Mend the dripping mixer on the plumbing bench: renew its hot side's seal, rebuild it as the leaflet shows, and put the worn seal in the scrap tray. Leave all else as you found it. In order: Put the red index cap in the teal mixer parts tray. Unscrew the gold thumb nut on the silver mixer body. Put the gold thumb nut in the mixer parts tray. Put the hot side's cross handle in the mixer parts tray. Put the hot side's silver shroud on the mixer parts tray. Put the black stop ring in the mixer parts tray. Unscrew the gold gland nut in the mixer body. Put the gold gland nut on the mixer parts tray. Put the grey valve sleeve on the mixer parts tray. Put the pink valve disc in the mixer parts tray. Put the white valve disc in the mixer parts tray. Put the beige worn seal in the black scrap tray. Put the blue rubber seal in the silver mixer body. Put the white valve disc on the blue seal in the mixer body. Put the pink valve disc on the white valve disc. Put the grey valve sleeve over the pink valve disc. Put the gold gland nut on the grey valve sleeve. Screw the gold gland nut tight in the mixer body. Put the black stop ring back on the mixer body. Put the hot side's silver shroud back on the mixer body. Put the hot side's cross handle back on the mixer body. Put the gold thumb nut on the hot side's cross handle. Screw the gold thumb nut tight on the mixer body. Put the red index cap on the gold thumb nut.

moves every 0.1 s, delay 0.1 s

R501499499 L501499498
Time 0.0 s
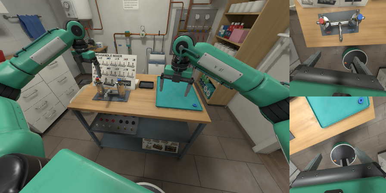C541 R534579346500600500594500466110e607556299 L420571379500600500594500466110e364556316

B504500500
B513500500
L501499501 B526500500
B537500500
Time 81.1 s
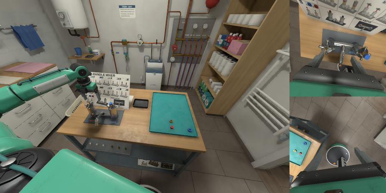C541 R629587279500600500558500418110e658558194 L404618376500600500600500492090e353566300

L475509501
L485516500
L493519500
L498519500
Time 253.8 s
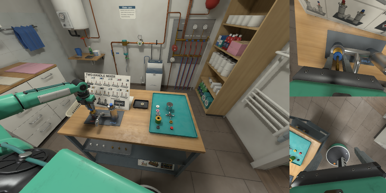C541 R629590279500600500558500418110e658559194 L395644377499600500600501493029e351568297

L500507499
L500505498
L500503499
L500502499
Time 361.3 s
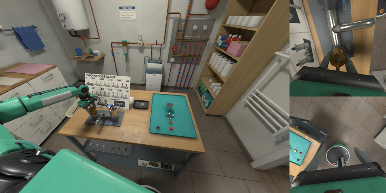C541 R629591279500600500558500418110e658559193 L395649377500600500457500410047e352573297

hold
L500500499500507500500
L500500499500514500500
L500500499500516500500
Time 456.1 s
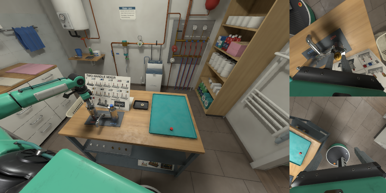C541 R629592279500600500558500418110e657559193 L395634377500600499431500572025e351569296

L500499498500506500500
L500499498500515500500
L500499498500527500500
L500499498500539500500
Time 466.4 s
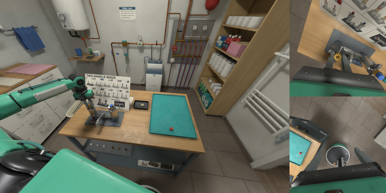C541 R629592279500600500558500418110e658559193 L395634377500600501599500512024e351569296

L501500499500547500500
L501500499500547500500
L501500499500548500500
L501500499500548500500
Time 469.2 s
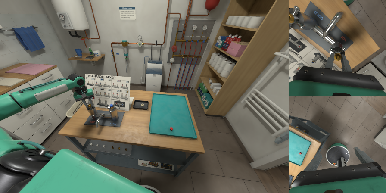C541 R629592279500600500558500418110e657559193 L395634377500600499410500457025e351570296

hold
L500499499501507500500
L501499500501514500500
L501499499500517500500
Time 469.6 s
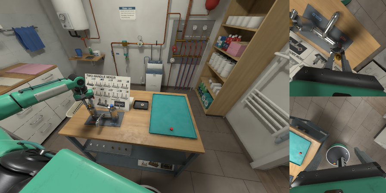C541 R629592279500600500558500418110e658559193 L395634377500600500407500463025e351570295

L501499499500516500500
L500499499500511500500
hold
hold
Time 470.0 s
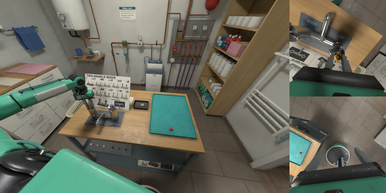C541 R629592279500600500558500418110e658559193 L395634377500600500402499482025e351570296

L501499499500507500500
L501499499500514500500
L501499500500516499500
L501499499500515499500
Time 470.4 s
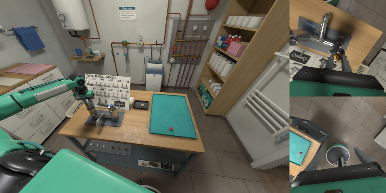C541 R629592279500600500558500418110e658559193 L395634377499600499400499493025e351570296

L501499499501510500500
hold
hold
hold
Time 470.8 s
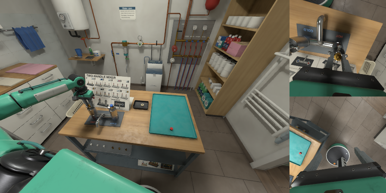C541 R629592279500600500558500418110e658559193 L395634377500600500400500507025e351570296

L501499499500501500515
hold
hold
hold
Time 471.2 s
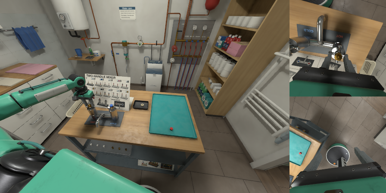C541 R629592279500600500558500418110e657559193 L395634377500600500400500508040e351570296

hold
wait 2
L500495499500492500500
L500489499500484500500
L500483499500482500500
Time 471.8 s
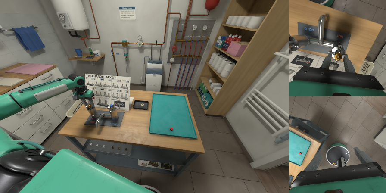C541 R629592279500600500558500418110e657559193 L395633377500600500400500500040e351570296

L500479498500482500500
L503478498500482500500
L508480497500482500500
L518487496500482500500
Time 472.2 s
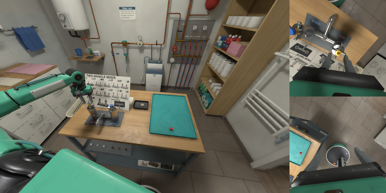C541 R629592279500600500558500418110e657559193 L396625377500600500404500473040e351568295

L528494494500482500500e506514510
L536498493500482500500
L540499491500482500500
L542500490500482500500
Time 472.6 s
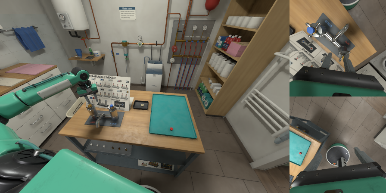C541 R629593279500600500558500418110e657559193 L409623375500600500414500448040e353574299

L543499491500481500500
L542500491500481499500
L542500491500482499500
L542499491500482500500e523522523
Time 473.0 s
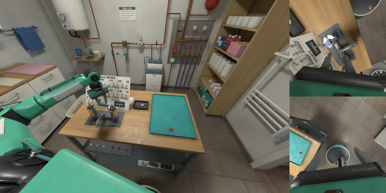C541 R629593279500600500558500418110e657559193 L427623371500600500432500427040e360585307

L542500492500482500500e522513525
L542501492500482500500e521505524
L541502491500482500500e521501523
L541502491500482500500e523502523
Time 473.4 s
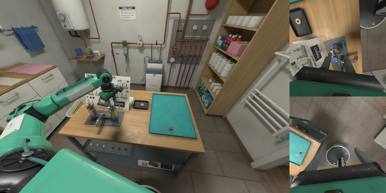C541 R629592279500600500558500418110e657560193 L445623368500600500454500411040e369591317

L542504491500482499500e525504524
L542505492500481499500e526501524
L542506491500481499500e527499523
L541507491500482499500
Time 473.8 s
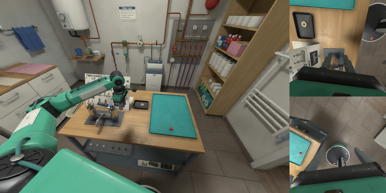C541 R629592279500600500558500418110e657559193 L463625365500600500480500402040e379591327

L541508491500482500500e531506520
L540509491500482500500e532502520
L540509491500482500500
L540510491500482499500
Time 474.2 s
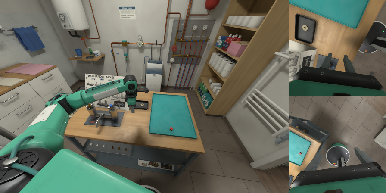C541 R629592279500600500558500418110e657559193 L481629362499600500507500400040e392592336

L541510491500482499500e535507514
L540509491500482500500e535499515
L540509492500482500500
L540510492500482499500
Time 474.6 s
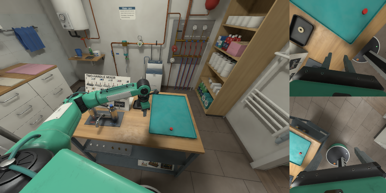C541 R629593279500600500558500418110e657559193 L498634358499600500533500406040e407595342

L540510492501482499500
L539510492501482500500
L540510491500482500500
L540509491500482499500
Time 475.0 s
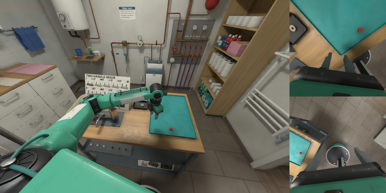C541 R629593279500600500558500418110e657559193 L516638355499600500557501418040e423600345

L540509491500482499500
L539509492501482499500e540507499
L539510492501482500500
L537512493500482500500
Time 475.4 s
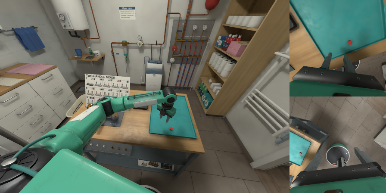C541 R629592279500600500558500418110e657559193 L533643352499600500577501437040e440605345

L534516492500482499500
L525522494501482499500
L515527496501482499500
L506527498500482499500
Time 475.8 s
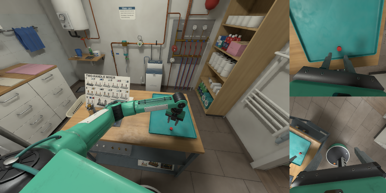C541 R629592279500600500558500418110e656559193 L547651349499600500592501460040e454609342

L501522499500482499500
L500515500500482500500
L499509500501483500500
L499505499501489500500
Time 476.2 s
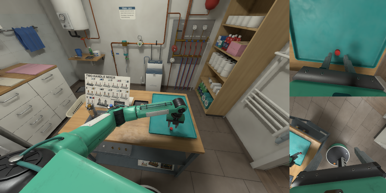C541 R629592279500600500558500418110e657559193 L548660349499600500599501486040e456616338

L499504499e500500500
L499504500
L498503500
L498503499
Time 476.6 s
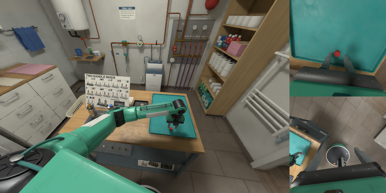C541 R629592279500600500558500418110e657559193 L548662349499600501600501493040e456616337

L499502499
hold
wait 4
L498500500
hold
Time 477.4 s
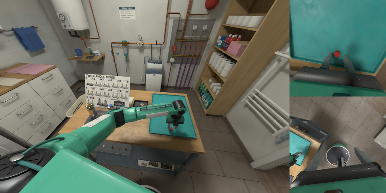C541 R629592279500600500558500418110e657559193 L548663349499600501600501492040e456617337

L498499500
hold
hold
L498502499
L498504499
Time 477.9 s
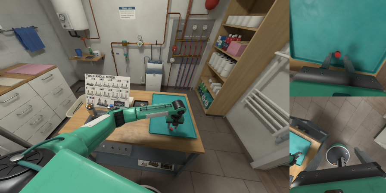C541 R629592279500600500558500418110e657559193 L548663349499600501600501492040e456617337

L498507499
L499507500
L499506500
L499504499
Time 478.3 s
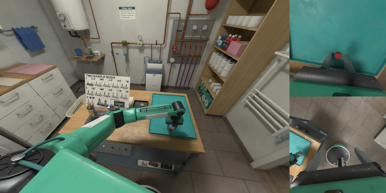C541 R629592279500600500558500418110e657559193 L547666349499600501600501492040e456618336

L499503499
L499502499
L499501499
hold
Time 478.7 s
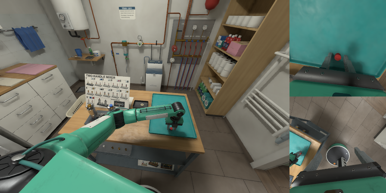C541 R629592279500600500558500418110e657559193 L548668349499600501600501492040e456619336

L499499499500500499494
hold
L498499500
L498499500500500500494
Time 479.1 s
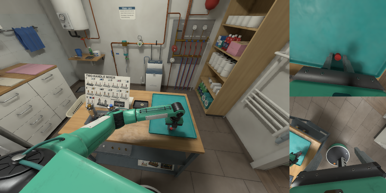C541 R629592279500600500558500418110e657559193 L548668349500600500600500492034e455619336

hold
L499499499500500500494
hold
L499499499500500500494
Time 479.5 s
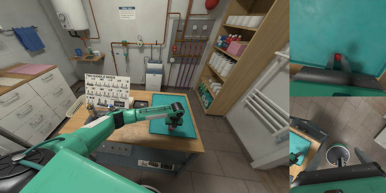C541 R629592279500600500558500418110e657559193 L547668349500600500600500492022e455619336

hold
hold
L499499500
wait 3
L499496499
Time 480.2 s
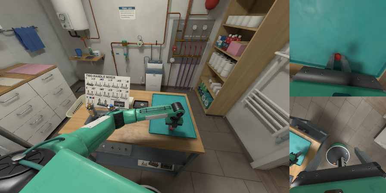C541 R629592279500600500558500418110e657559193 L547668349500600500600500492021e455619336

L499492499
L499489500
L499486500
L499479500
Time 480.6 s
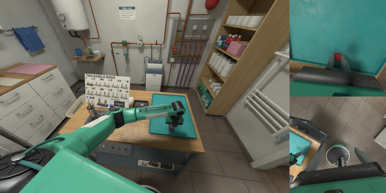C541 R629592279500600500558500418110e657559193 L547665349500600500600500492021e456618336

L498471500
L496465499
L493463499e498483510
L486466502e489475515
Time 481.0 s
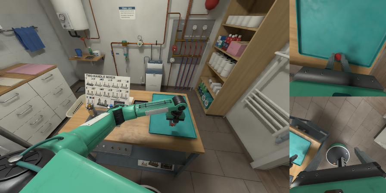C541 R629592279500600500558500418110e657559193 L547652349500600500600500492021e456615338

L476472504e478468519
L464479506e465472517
L455484507
L448487508
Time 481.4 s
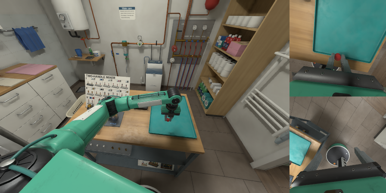C541 R629593279500600500558500418110e656559193 L535642351500600501600500492021e446603345

L446486509e451489501
L445486510e448477503
L446486510
L446487510e450483494
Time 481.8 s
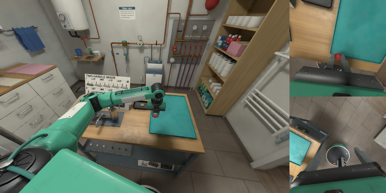C541 R629593279500600500558500418110e657559193 L513636355500600501600500492021e424597346

L445487510
L445487510
L446488509
L446487509
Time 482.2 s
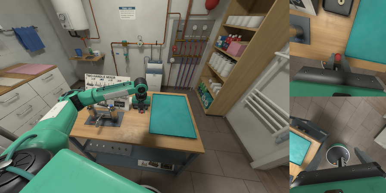C541 R629592279500600500558500418110e657559192 L490631360500600501600500492021e403591342

L446486510
L446486510
L445488510
L445490509e462481473
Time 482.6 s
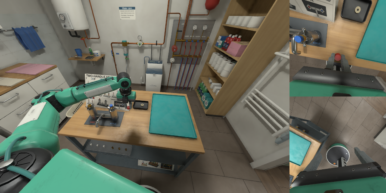C541 R629592279500600500558500418110e657559193 L467625364500600500600500492021e383585333

L445491510
L445493510
L446495509
L449496509
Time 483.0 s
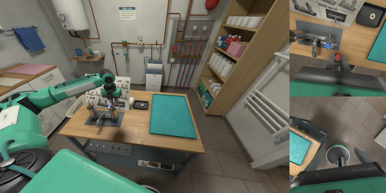C541 R629593279500600500558500418110e657559193 L444622368500600500600500492021e368578320

L451497508
L452498507
L453498507
L454500507
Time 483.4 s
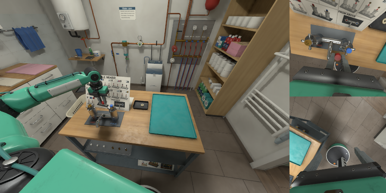C541 R629593279500600500558500418110e657559193 L423622372500600500600500492021e358572308

L455500507
L457500506
L459500506
L466501505
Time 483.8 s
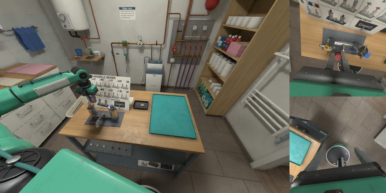C541 R629593279500600500558500418110e657559193 L404622375500600500600500492021e352567299

L474504504
L484509502
L493512501
L498512500
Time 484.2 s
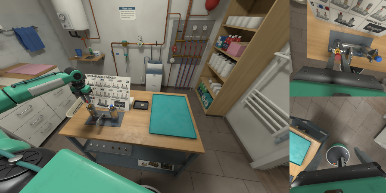C541 R629593279500600500558500418110e658559193 L394625377500600500600500492021e350564295

L500509499
L501505499
L501502499
hold
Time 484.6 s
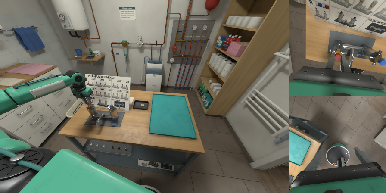C541 R629593279500600500558500418110e657559193 L394629377500600500600500492021e350565295

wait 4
L501499498
hold
hold
hold
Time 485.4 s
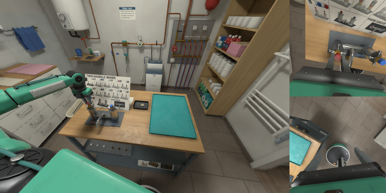C541 R629593279500600500558500418110e657559193 L395629377500600500600500492021e350565295

L500500499
L500501499
L500502499
L500502499
L500502499
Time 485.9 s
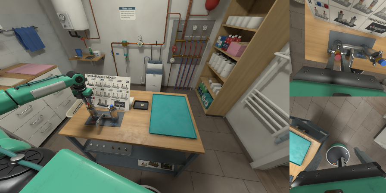C541 R629593279500600500558500418110e657559193 L395630377500600500600500492021e351565296

L500502499
L500502499
L500502499
L500502499
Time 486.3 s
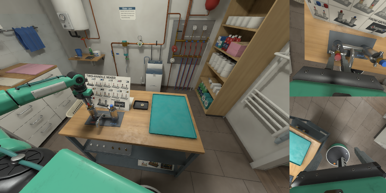C541 R629593279500600500558500418110e657559193 L395631377500600500600500492021e351565296

hold
L500502499
hold
hold
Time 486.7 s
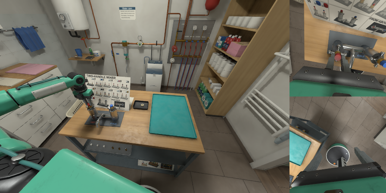C541 R629593279500600500558500418110e658559193 L395632377500600500600500492021e351565296

hold
L500500498
L500501499
L500501499
L500501499
L500502499
